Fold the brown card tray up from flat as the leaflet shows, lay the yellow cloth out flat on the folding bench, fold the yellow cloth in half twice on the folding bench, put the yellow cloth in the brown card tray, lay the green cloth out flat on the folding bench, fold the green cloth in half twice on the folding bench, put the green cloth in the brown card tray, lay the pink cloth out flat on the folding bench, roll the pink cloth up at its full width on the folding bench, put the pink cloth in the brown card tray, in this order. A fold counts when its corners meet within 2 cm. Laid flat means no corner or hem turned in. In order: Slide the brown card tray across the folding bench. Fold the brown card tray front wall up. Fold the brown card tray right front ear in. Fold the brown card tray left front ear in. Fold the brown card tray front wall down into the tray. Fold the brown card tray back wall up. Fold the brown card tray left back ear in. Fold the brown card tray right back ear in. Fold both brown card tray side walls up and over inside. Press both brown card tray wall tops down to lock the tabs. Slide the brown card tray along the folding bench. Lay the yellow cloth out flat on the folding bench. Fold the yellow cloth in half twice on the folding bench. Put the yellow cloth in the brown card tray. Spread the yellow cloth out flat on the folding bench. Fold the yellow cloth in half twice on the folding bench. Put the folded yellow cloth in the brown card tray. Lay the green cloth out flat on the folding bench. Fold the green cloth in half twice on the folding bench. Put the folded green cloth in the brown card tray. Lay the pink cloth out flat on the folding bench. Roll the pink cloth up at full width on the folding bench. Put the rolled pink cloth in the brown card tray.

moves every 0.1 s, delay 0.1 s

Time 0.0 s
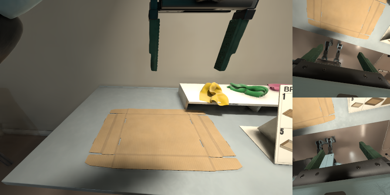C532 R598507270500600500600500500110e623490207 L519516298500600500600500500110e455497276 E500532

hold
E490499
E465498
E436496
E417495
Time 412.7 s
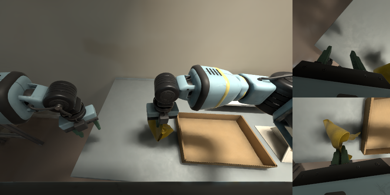C546 R515607309499600500600501508004e591549300 L440609303500600500587500549060e372534272 E500546

hold
hold
hold
hold
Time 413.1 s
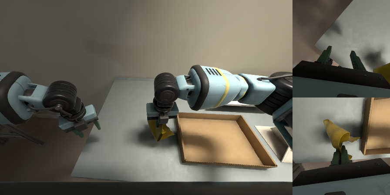C546 R515607310499600500600501508004e591549300 L440609303500600500587500549060e372534272 E500546

hold
hold
hold
hold
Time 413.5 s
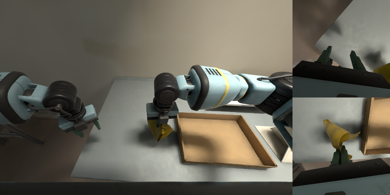C546 R515607310499600500600501508004e591549300 L440609303500600500587500549060e372534272 E500546

hold
hold
hold
R505493499500501500500
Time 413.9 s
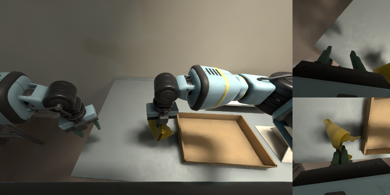C546 R515607310499600500600501508004e591549300 L440609303500600500587500549060e372534272 E500546

R510486498
R512484497500502500500
R512484497
R512485497500502499500
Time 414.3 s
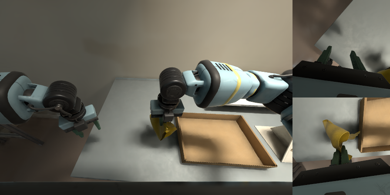C546 R519601309499600500600501505004e595547299 L440609303500600500587500549060e372534272 E500546

R512486497500503500500
R516489497500503500500
R521493496500503500500
R523495497500503500500
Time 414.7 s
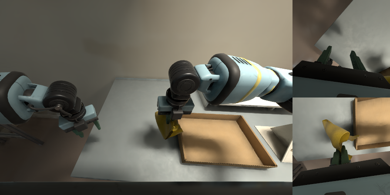C546 R525596307500600500600500502004e601544296 L440609303500600500587500549060e372534272 E500546

R523495497500503500500e520494488
R522495496500503499500
R522495496500503499500
R525497496500503500500
